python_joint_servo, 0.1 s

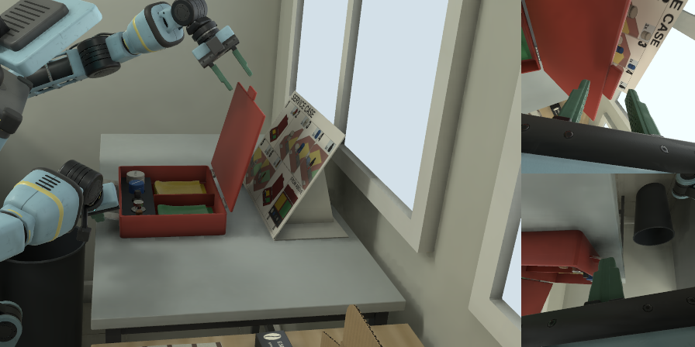R joints 82 81 -52 140 -78 50 138, 376 -188 902, 18 70 -69, -97 3 -22, 0. L joints 141 1 -65 41 78 -78 -58, 722 -9 1180, 56 -39 -73, 79 -3 61, 50. Torso joints 331. Base. Camera 363 -1547 1533, 25 90 -36, 97 -25 7
right.servo_j([1.432, 1.408, -0.899, 2.449, -1.357, 0.873, 2.412])
right.gripper.move(0.000)
left.servo_j([2.455, 0.013, -1.128, 0.713, 1.358, -1.360, -1.010])
left.gripper.move(0.050)
torso.move(0.331)
base.move(0.000, 0.000, 0.000)

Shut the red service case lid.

right.gripper.move(0.002)
left.servo_j([2.451, -0.001, -1.129, 0.688, 1.354, -1.349, -1.021])
